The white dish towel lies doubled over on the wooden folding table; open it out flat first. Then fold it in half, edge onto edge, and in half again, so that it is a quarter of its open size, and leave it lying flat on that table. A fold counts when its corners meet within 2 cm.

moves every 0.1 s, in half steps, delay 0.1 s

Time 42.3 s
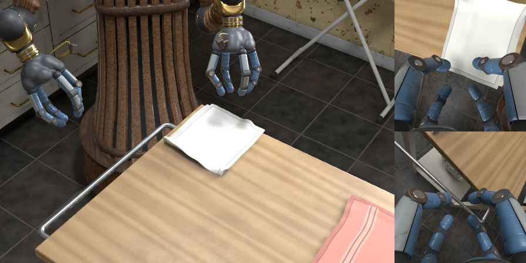C542 R418795593553578466444502417050t500465679i535500679m500535679r465500679e362793705 L534802635508587451407489465064t500545679i539500679m500461679r461500679e518811746

R505504503505524478500 L507508533482512515500t500484493i472500488m500528488r526500488
R506504501506522476500 L508518532480512519500t500496500i499500500m500501500r501500500
R506504501508520477500 L506526531478514522500t500494499i494500498m500505498r506500498
R506504501509518475500 L506536531478516522500t500486494i484500491m500515491r516500491
R507504499510518474500 L509544530478514522500t500502502i508500503m500492503r491500503
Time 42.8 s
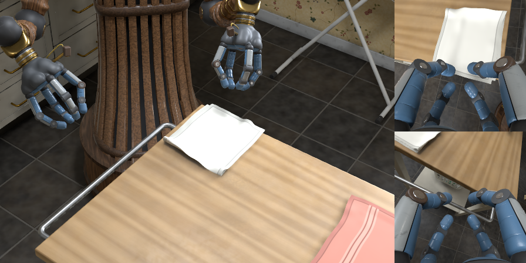C542 R419796593561567458429523434050t500465679i535500679m500535679r465500679e368800713 L534806644484575436408466482037t500531676i525500675m500475675r475500675e522816766

R505504498512518475500 L509548530477514524500i514500506m500486506r486500506
R505506498511518476500 L507552529477516524500
R507506499509518475500 L508552527476514523500
R508506498510518474500 L508552527477514524500
R505504498512518475500 L508554527477514524500
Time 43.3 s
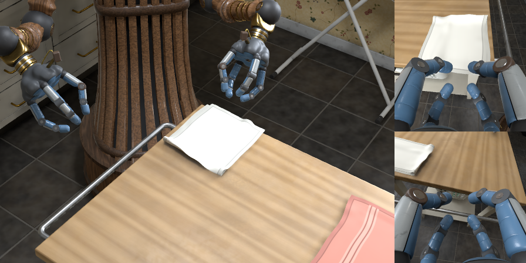C542 R421797592569555453427548450050t500465679i535500679m500535679r465500679e373804718 L535819651460554426417445504049t500534679i534500678m500466678r466500679e522817790

R507504499512518475500 L506554526477514524500
R505504498506514481500 L506540522483510518500
R502502501502506492500 L503518511491504509500
L500504504
hold
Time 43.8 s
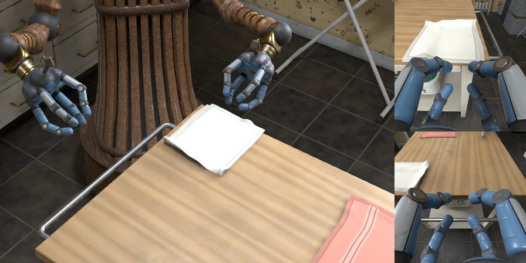C542 R422798591571547448431562462050t500465679i535500679m500535679r465500679e377807722 L536828655447536424427434520050t500534679i534500678m500465678r466500679e521816798

R501498503
hold
hold
L500498500
hold
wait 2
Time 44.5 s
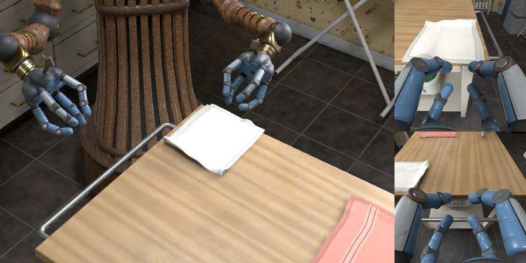C542 R422798591571547448431562462050t500465679i535500679m500535679r465500679e377807722 L536828655447536424427434519050t500534679i534500678m500465678r466500679e521816798

L481506494500502500500
L464514487
L461514483503502499500
L467510486
L476504485
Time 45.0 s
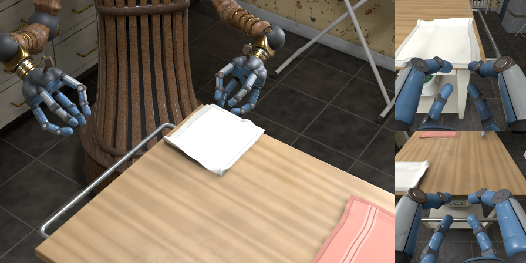C542 R422798591571547448431562462050t500465679i535500679m500535679r465500679e377807722 L529831652446538425427434520050t500534679i534500678m500465678r466500679e521816798

L484500484
L486498483
L487500486
L492500493
hold
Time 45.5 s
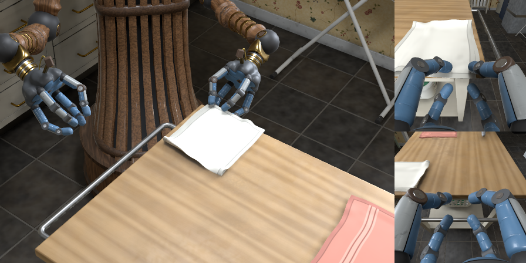C542 R422798591571547448431562462050t500465679i535500679m500535679r465500679e377807722 L524831647446538425427434520050t500534679i534500678m500465678r466500679e521816796

hold
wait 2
Lt500495500i496500500m500504500r505500500
hold
Lt500495500i496500500m500504500r505500500
Lt500495500i496500500m500504500r505500500
